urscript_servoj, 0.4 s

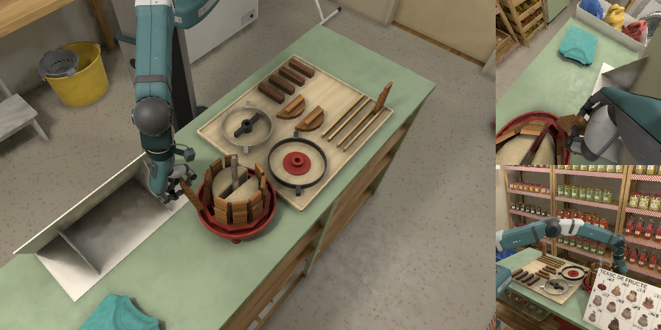R joints 64 65 44 62 60, 396 -617 193, 39 39 -83, -41 -74 -54, 8, tips 18 31 107, 18 61 108, 6 45 63. Torso joints 697. Base. Camera 720 -993 992, -22 52 -83, 92 39 0
servoj([1.1241, 1.1373, 0.7729, 1.0832, 1.0439])
rq_move(235)
set_thumb([0.018, 0.031, 0.107])
set_index([0.018, 0.061, 0.108])
set_middle([0.006, 0.045, 0.063])
set_torso([0.697])
set_base([0.000, 0.000, 0.0000])

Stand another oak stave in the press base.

servoj([1.1047, 1.1404, 0.8708, 0.9785, 1.0873])
rq_move(255)
set_thumb([0.018, 0.035, 0.104])
set_index([0.019, 0.057, 0.106])
set_middle([0.006, 0.045, 0.062])
set_base([0.000, 0.000, 0.0001])
